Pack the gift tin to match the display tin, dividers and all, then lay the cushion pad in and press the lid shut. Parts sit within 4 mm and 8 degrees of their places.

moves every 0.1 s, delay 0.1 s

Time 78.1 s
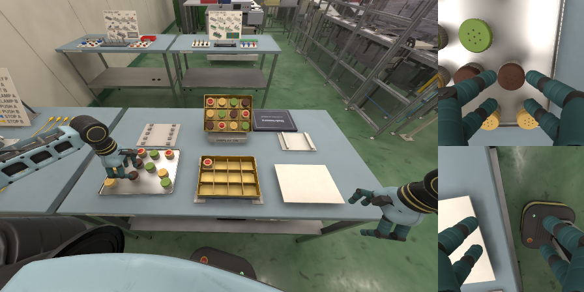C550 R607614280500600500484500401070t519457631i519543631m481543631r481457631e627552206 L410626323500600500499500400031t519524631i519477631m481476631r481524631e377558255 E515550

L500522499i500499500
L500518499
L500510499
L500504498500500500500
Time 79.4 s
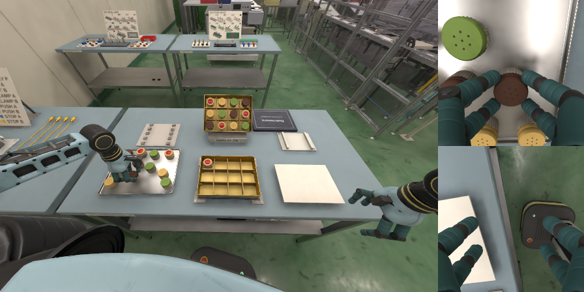C550 R607614280500600500484500401070t519457631i519543631m481543631r481457631e627552206 L410635323500600500499500400021t519518631i519481631m481480631r481520631e378558257 E515550

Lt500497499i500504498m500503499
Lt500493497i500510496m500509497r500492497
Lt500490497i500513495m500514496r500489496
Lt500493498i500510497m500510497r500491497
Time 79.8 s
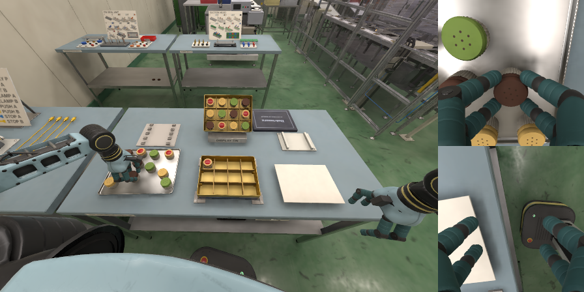C550 R607614280500600500484500401070t519457631i519543631m481543631r481457631e627552206 L410635323500600500499500400018t519517631i519482631m481481630r481518631e378558257 E515550

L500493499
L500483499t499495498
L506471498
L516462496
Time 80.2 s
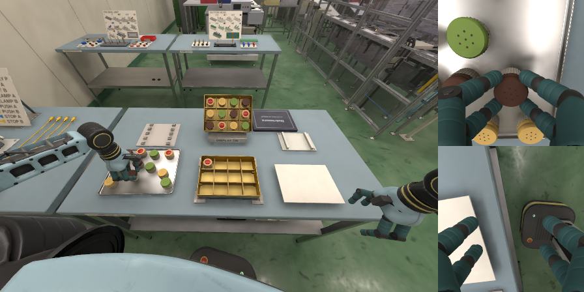C550 R607614280500600500484500401070t519457631i519543631m481543631r481457631e627552206 L410631323500600500499500400017t519516631i519483631m481482630r481518630e378558257 E515550

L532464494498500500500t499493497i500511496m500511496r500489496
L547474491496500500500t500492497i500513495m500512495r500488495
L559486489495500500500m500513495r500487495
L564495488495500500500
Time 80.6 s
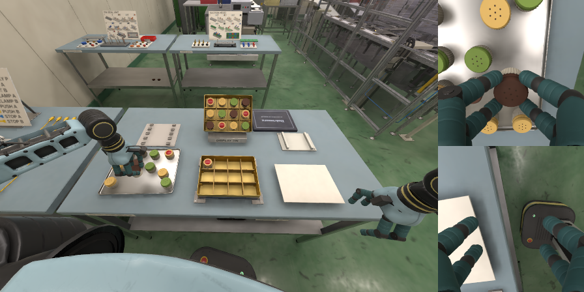C550 R607614280500600500484500401070t519457631i519543631m481543631r481457631e627552206 L422620321500600498499498400017t519516630i519483630m481482630r481518630e378557259 E515550

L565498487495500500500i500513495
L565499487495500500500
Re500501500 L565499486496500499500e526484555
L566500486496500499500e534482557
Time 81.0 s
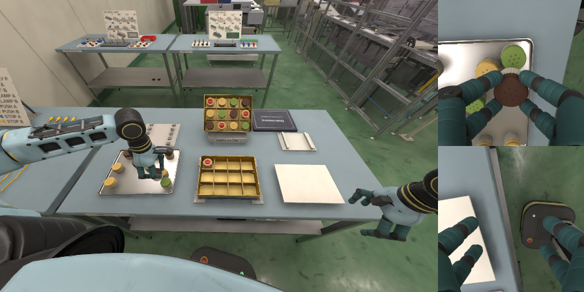C550 R607614280500600500484500401070t519457631i519543631m481543631r481457631e627552206 L444619317499600492499492400017t519516630i519483630m481482630r481518630e382553276 E515550

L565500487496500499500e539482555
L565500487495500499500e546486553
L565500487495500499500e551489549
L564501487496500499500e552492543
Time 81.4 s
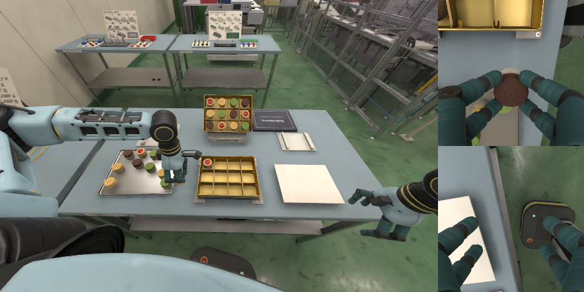C550 R607614280500600500484500401070t519457631i519543631m481543631r481457631e627552206 L467620313499599487499487401017t519516630i519483630m481482630r481518630e395547295 E515550

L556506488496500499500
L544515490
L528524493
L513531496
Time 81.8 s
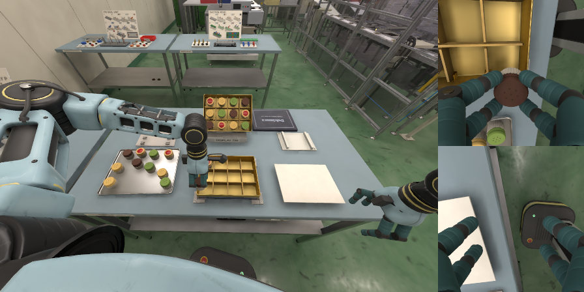C550 R607614279500600500484500401070t519457631i519543631m481543631r481457631e627552206 L485622310498599483499483401017t519516630i519483630m481482630r481518630e412545309 E515550

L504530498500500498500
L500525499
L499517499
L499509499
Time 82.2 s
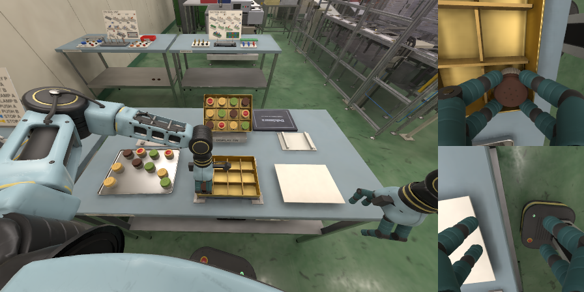C550 R607613279500600500484500401070t519457631i519543631m481543631r481457631e627552205 L487632309499598482499482402017t519516630i519483630m481482630r481518630e417549311 E515550

Lt499495499i501509497m501508497r501492497
Li501509497r501492497
Li501509497m501509497r501492497
Li501509497m501509497r501491497
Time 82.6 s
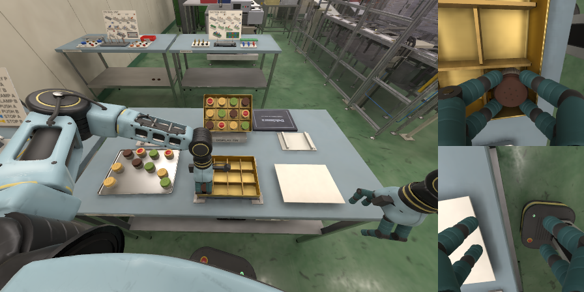C550 R607614279500600500484500401070t519457631i519543631m481543631r481457631e627552205 L487633309500598483499483402017t519516631i519483630m481482630r481518630e417551312 E515550

hold
hold
L498500499
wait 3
Lt499496499i501506498m501507498r501494498
Lt500499499i500502499m500502499r500498499
L499499499t500501500i500499500m500499500r500501500
Lt500503500i500497500m500497500r500503500
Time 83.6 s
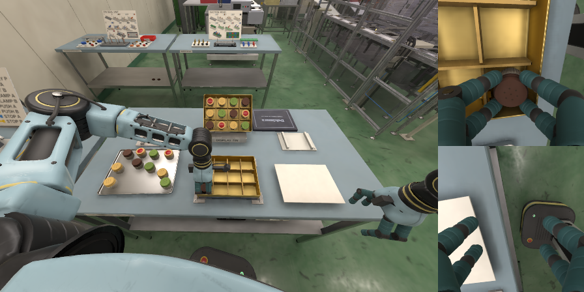C550 R607614279500600500484500401070t519457631i519543631m481543631r481457631e627552205 L487633309500598483499483402018t519517631i519483631m481482630r481518630e417551311 E515550

Lt500504500i500496500m500496500r500504500
Lr500504500
Lt500502500
Lt500502500m500501500r500503500
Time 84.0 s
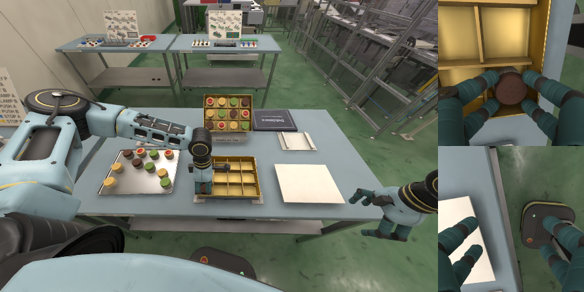C550 R607613279500600500484500401070t519457631i519543631m481543631r481457631e627552205 L487633309500598483499483402025t519520631i519479631m481478630r481521630e416550311 E515550

Lm500501500r500503501
L499499499r500504501
L499497499t500502501
L499494499
L498490499
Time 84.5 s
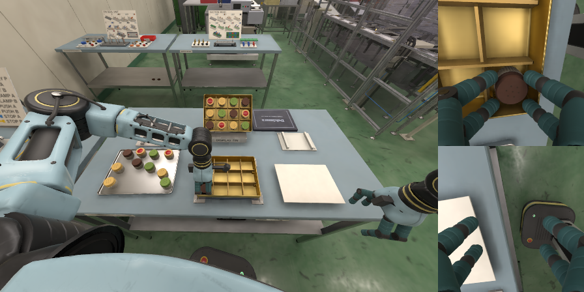C550 R607613279500600500484500401070t519457631i519543631m481543631r481457631e627552205 L487633309500598483499483402027t519521631i519478631m481478630r481522630e416550311 E515550

L494483501r500503500e495489497
L489478503500501500500r500502500e489487494
L481478506501507499500r500498500
L473484508502514499500m500499500
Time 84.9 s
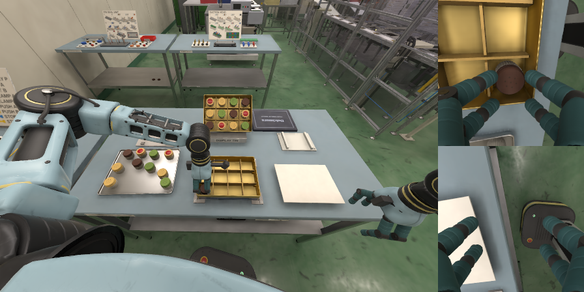C550 R607614279500600500484500401070t519457631i519543631m481543631r481457631e627552206 L486628310500599483499483401029t519523631i519478631m481478630r481525630e414548310 E515550

L467490511504520498500i500499500
L462495512504522499500t500501500r500500501
L459497514505523498500m500499501
L456499514504524499500
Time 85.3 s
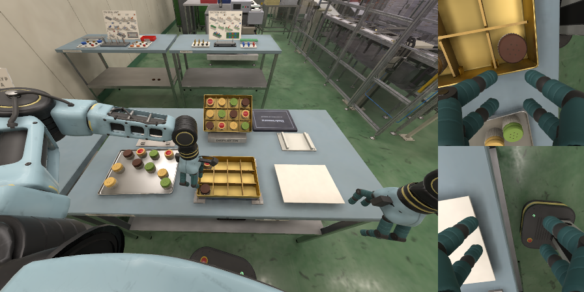C550 R607614279500600500484500401070t519457631i519543631m481543631r481457631e627552206 L476624314499599487479487403029t519523631i519477631m481478630r481523631e405547304 E515550

L455499515504524498500
L455500515505524499500i500499500
L455500516505524499500
L456500515505524499500
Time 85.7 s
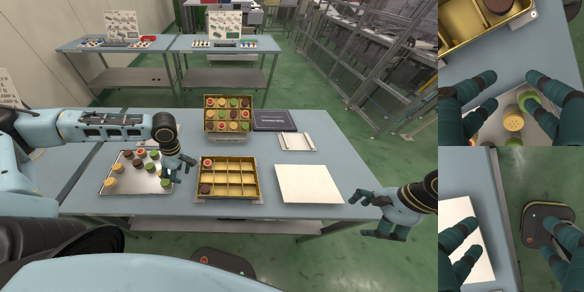C550 R607614279500600500484500401070t519457631i519543631m481543631r481457631e627552206 L460624319499600492452493413030t519523631i519477631m481477631r481524631e393548294 E515550

L459501514505524499500
L464502512504522499500
L470506510503517499500
L476508508502510500500
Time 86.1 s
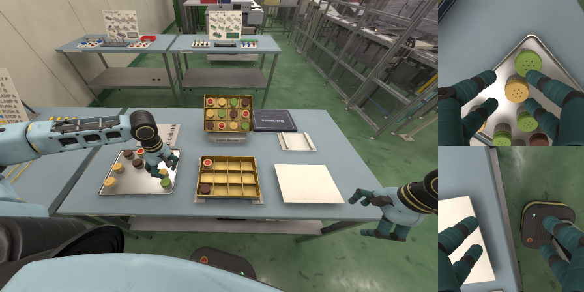C550 R607614280500600500484500401070t519457631i519543631m481543631r481457631e627553206 L446624324500600498429499430031t519523631i519476631m481477631r481524631e385551282 E515550

L485507504
hold
hold
L499500499500500500500
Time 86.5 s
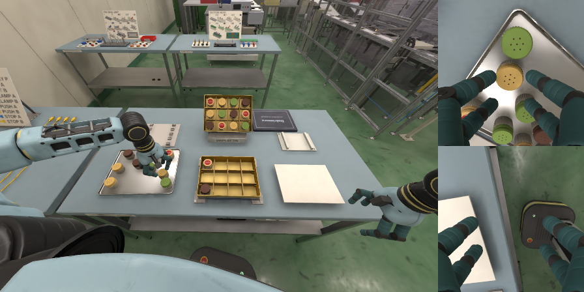C550 R607614280500600500484500401070t519457631i519543631m481543631r481457631e627553206 L440626326500600500423500436031t519523631i519476631m481477631r481524631e383552278 E515550

hold
hold
L501508500t499501500m500499500r500501500
L502516500
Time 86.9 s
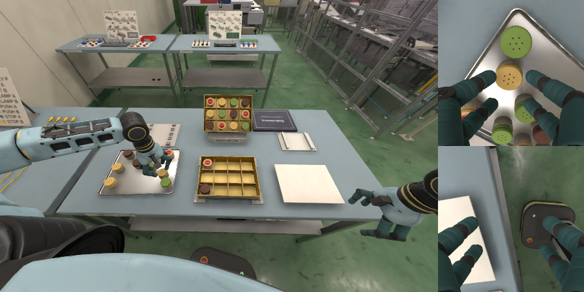C550 R607614280500600500484500401070t519457631i519543631m481543631r481457631e627553206 L440626326500600500423500436031t519524631i519476631m481477631r481524631e383553278 E515550

L502522499t500501500
L501521499m500499500
L500514499
L500507499
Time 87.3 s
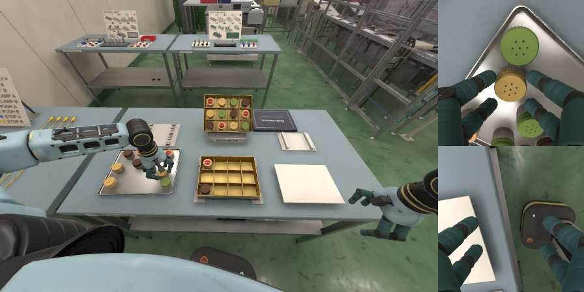C550 R607614280500600500484500401070t519457631i519543631m481543631r481457631e627552206 L440634326500600499423499436032t519525631i519476631m481476631r481524631e384553281 E515550

hold
hold
hold
Lt500494500i500504501m500506500r500494500
hold
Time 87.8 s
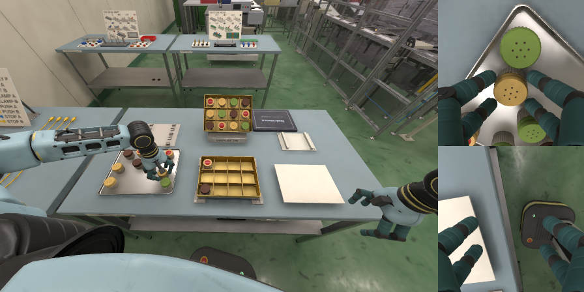C550 R607614280500600500484500401070t519457631i519543631m481543631r481457631e627553206 L441635326500600500423500436032t519524631i519476631m481476631r481524631e385553281 E515550

Lt500494500i500505500m500506500r500494500
Lt500494500i500506500m500506500r500494500
Lt500499500i500502500m500501500r500494500
Lt500497498i500505498m500505498r500495498
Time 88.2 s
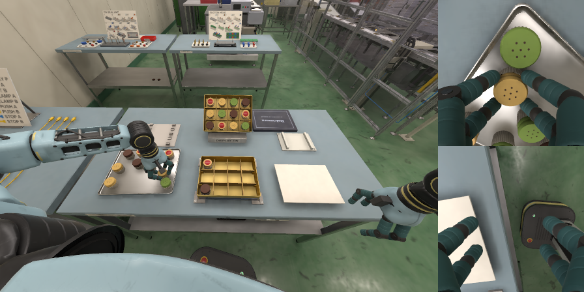C550 R607614280500600500484500401070t519457631i519543631m481543631r481457631e627553206 L441635326500600500423500436022t519518632i519480632m481481632r481518632e385553281 E515550

Lt500493497i500511496m500511496r500490496
Lt500489496i500516493m500517493r500485493
L499494499
L499483499t499492497
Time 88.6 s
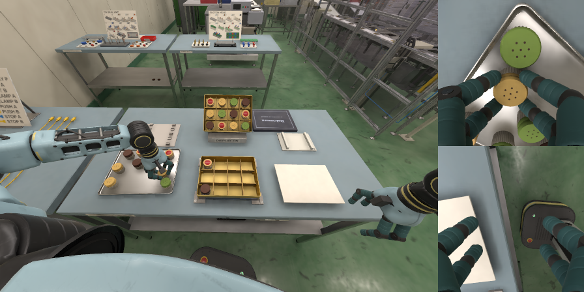C550 R607614280500600500484500401070t519457631i519543631m481543631r481457631e627552206 L441635326500600500423500436018t519516630i519482631m481483631r481517631e385553281 E515550

L504471499i500514495m500514495
L513463498500498500500
Re500501501 L522465498500493500500e506489511
L527475498500486500500
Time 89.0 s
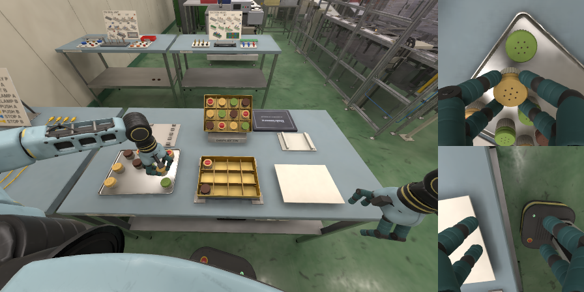C550 R607614280500600500484500401070t519457631i519543631m481543631r481457631e627553206 L443625326500600500424500435017t519516630i519482631m481484630r481516631e384552280 E515550

L531486498500480500500
L534493497500478500500
L538497496500477500500
L540498496500477500500
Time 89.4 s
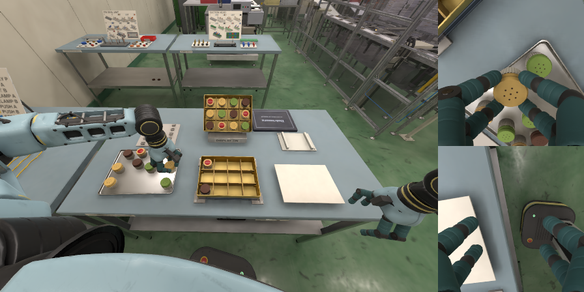C550 R607614280500600500484500401070t519457631i519543631m481543631r481457631e627553206 L454620326500600500440500420017t519516630i519482631m481484630r481517631e388549287 E515550

L542499496500477499500
L543499497500478499500e530491530
L543500497500477499500e533491529
L542500497500477499500e535492527
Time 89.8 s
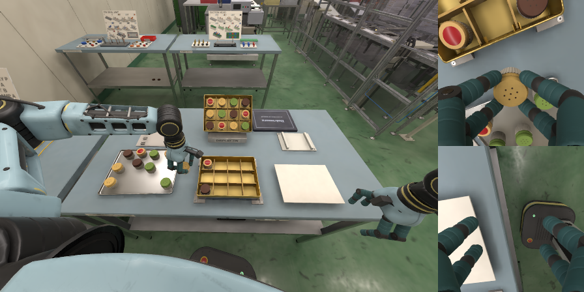C550 R607614279500600500484500401070t519457631i519543631m481543631r481457631e627553206 L468620325499600500464499407018t519516630i519482631m481483631r481517631e398546298 E515550

L540501497501477499500
L536502497501478499500
L529508497501482499500
L522517497500488499500
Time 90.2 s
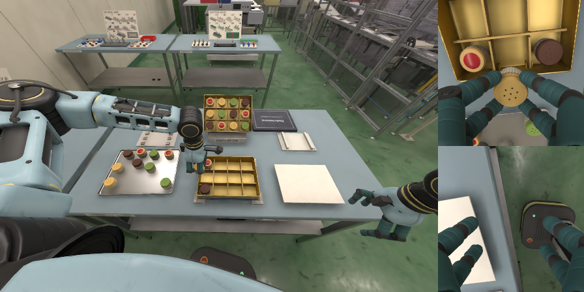C550 R607614279500600500484500401070t519457631i519543631m481543631r481457631e627553206 L482620324499600500491500400018t519516630i519482631m481483631r481517631e409544307 E515550

L514525498500494499500
L507530499
L502530499
L499524500
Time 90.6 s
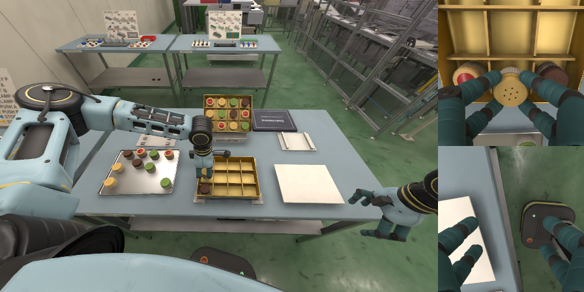C550 R607614279500600500484500401070t519457631i519543631m481543631r481457631e627553206 L487629324499600500499500400018t519516630i519482631m481483631r481517631e416547311 E515550

L499516499e505505502
hold
L499503499
hold
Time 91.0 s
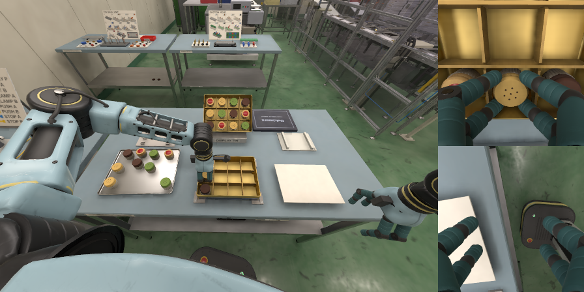C550 R607614279500600500484500401070t519457631i519543631m481543631r481457631e627553205 L488634324500600500499500400018t519516630i519482631m481483631r481517631e418549312 E515550

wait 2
Lt500496499i500507498m500507498r500493498
Lt500501500i500501500m500501500r500501500
Lt500502500i500498500m500498500r500502500
L499499500t500504500i500496500m500496500r500504500
Li500496500m500496500
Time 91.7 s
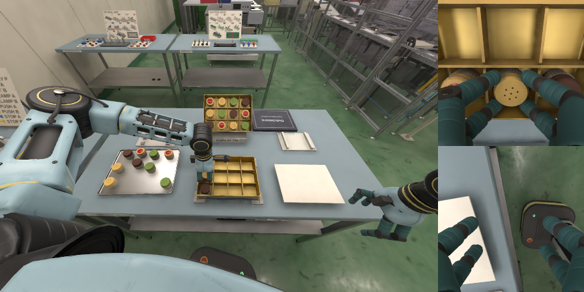C550 R607614279500600500484500401070t519457631i519543631m481543631r481457631e627553206 L487634324500600500499500400021t519518631i519481631m481482631r481519631e418549312 E515550

hold
hold
Lm500498500r500502500
L499499499m500499500
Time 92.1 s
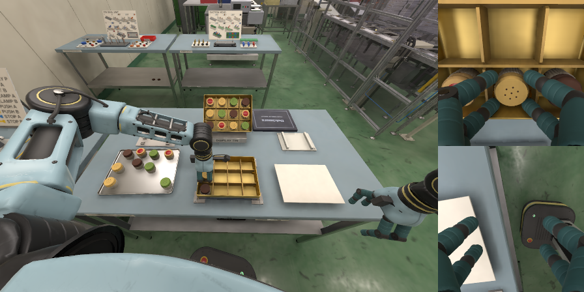C550 R607614279500600500484500401070t519457631i519543631m481543631r481457631e627553206 L487634324500600500499500400027t519521630i519478631m481478631r481522631e418549312 E515550

L499497499
L498491499
L497481499t499501500m500499500
L486474498t499502500i500499500
L468472497
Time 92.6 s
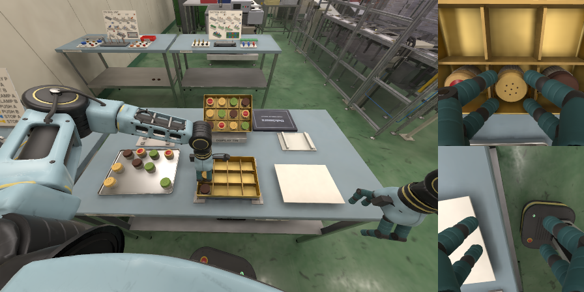C550 R607614279500600500484500401070t519457631i519543631m481543631r481457631e627553205 L487632324500600500499500400028t519521630i519478631m481478631r481523631e417548311 E515550

L449478495m500499500
L437487494e445498461
L432495494
L431499495t500500501
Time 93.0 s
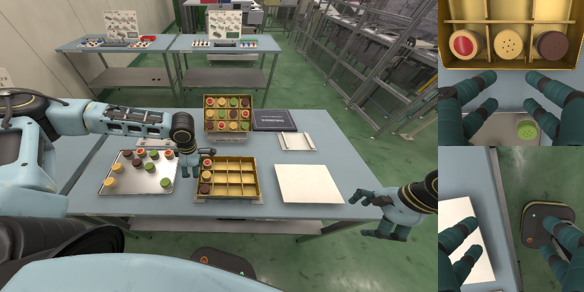C550 R607614279499600500484500401070t519457631i519543631m481543631r481457631e627553205 L473624323501600500499500400030t518523630i519477631m481477631r481523631e402546302 E515550

L432501494
L432501494
L431500494
L431500494
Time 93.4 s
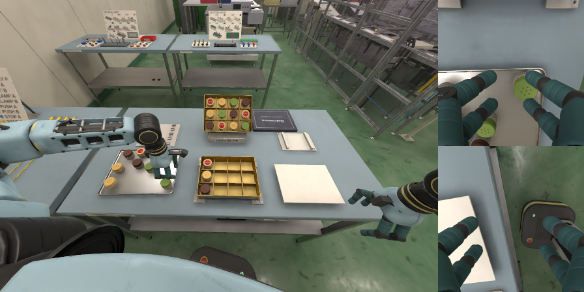C550 R607614279500600500484500401070t519457631i519543631m481543631r481457631e627553206 L450624321501600500499500400030t518523631i519477631m481477631r481523631e385551282 E515550

L431500494e481520438
L431501493
L431501494
L430501494
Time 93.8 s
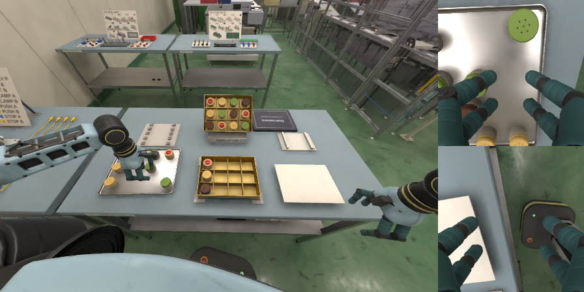C550 R607614280500600500484500401070t519457631i519543631m481543631r481457631e627553206 L426623319501600500499500400030t518523631i519477631m481477631r481523631e378557260 E515550

L431501494e500510460
L432501494e502510468
L440503494
L452507495
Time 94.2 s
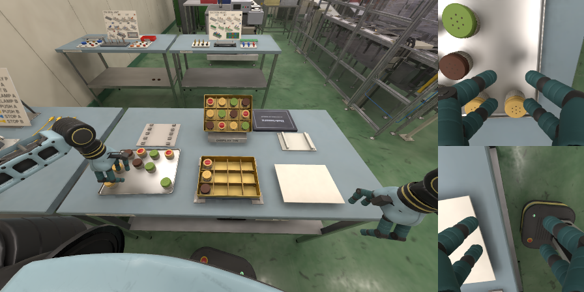C550 R607614280500600500484500401070t519457631i519543631m481543631r481457631e627553206 L403624318501600500499500400030t518523631i519477631m481477631r481523631e378561245 E515550

L468508496
hold
L494502499
hold
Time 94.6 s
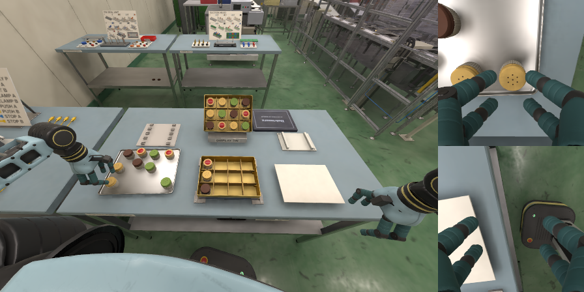C550 R607614280500600500484500401070t519457631i519543631m481543631r481457631e627553206 L390626316501600500499500400030t518523631i519477631m481477631r481523631e378562241 E515550

hold
L500500499
hold
hold
L501500499
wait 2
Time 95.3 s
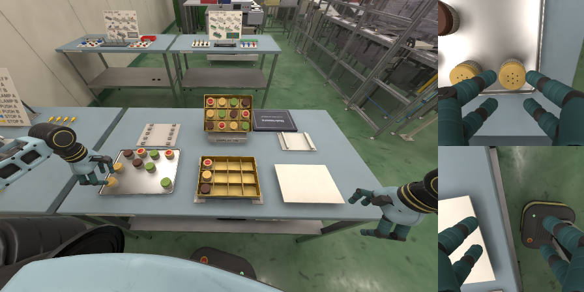C550 R607614280500600500484500401070t519457631i519543631m481543631r481457631e627553206 L390626316500600500499500400030t518523631i519477631m481477631r481523631e378562241 E515550

hold
L501508498t500501500i500499500m500499500r500502500
L501516497
L501522497
L500521498
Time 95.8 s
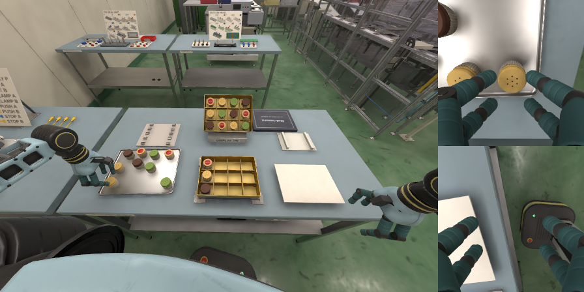C550 R607614280500600500484500401070t519457631i519543631m481543631r481457631e627553206 L390629316500600500499500400032t518524631i519476631m481476631r481524631e378562241 E515550

L500515499
L500507499
Le501505499
hold
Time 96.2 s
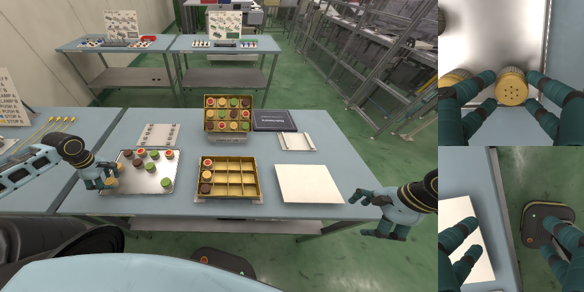C550 R607614280500600500484500401070t519457631i519543631m481543631r481457631e627553206 L390635316500600500499500400032t518524631i519476631m481476631r481525631e378561243 E515550

hold
hold
Lt500494500i500505500m500505500r500495500
hold
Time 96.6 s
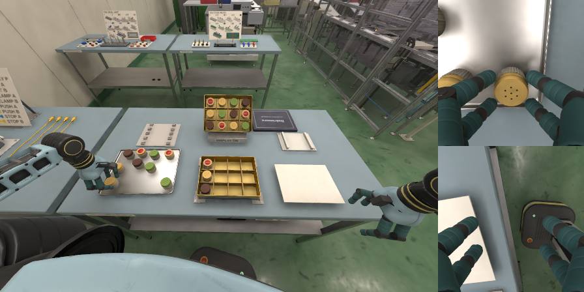C550 R607614280500600500484500401070t519457631i519543631m481543631r481457631e627553206 L390635316500600500499500400032t518524631i519476631m481476631r481525631e378563242 E515550

Lt500494500i500505500m500505500r500495500
Lt500494500i500505500m500505500r500495500
Lt500499500i500501500m500501500r500495500
Lt500497499i500503499m500503499r500497499
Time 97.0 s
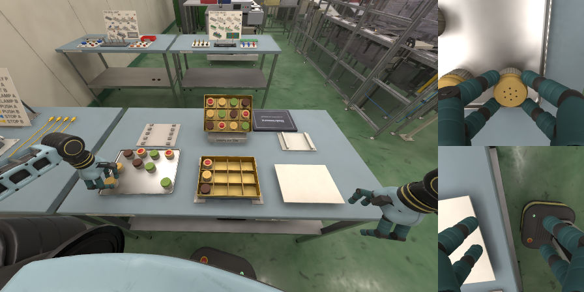C550 R607614280500600500484500401070t519457631i519543631m481543631r481457631e627553206 L390635316500600500499500400022t518518632i519480631m481480631r481520631e378563242 E515550

Lt500494497i500508497m500509497r500493497
Lt500490496i500514495m500515495r500488495
L500498499
L500488499
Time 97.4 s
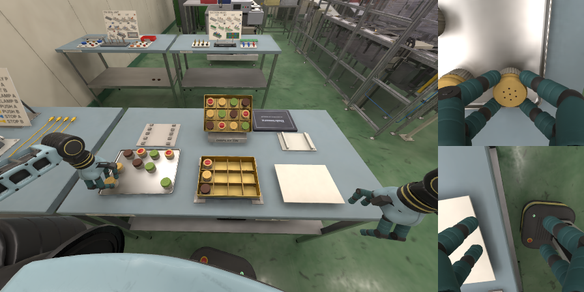C550 R607614280500600500484500401070t519457631i519543631m481543631r481457631e627553206 L390635316500600500499500400018t519516631i519482631m481481631r481517630e378563242 E515550

L502477499
L512465502
L525461504501500500500t500491497i500513495m500514495r500488496
L542468507502500500500i500514495m500515494
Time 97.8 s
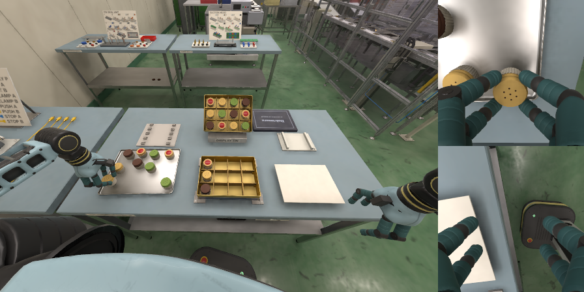C550 R607614280500600500484500401070t519457631i519543631m481543631r481457631e627553206 L391628316500600500499500400018t519516631i519482631m481482631r481517630e378562241 E515550

L554480510503500500500e498496522
L562491511503500500500t499491497e499495533
L566497512503500499500e500492540
L566499511503500499500e502488545
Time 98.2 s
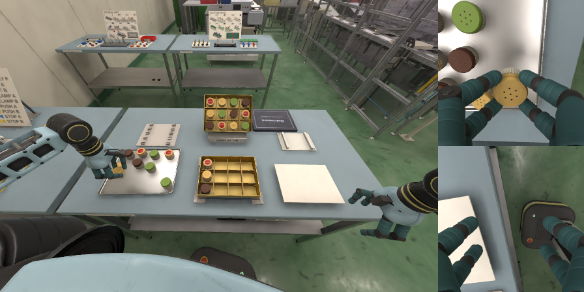C550 R607614280500600500484500401070t519457631i519543631m481543631r481457631e627553206 L407620319499600503499503400017t519516631i519483630m481482631r481517630e377561248 E515550

L566500511503500499500e506484552
L566500511503500499500
L567500511503500499500
L567499511503500499500
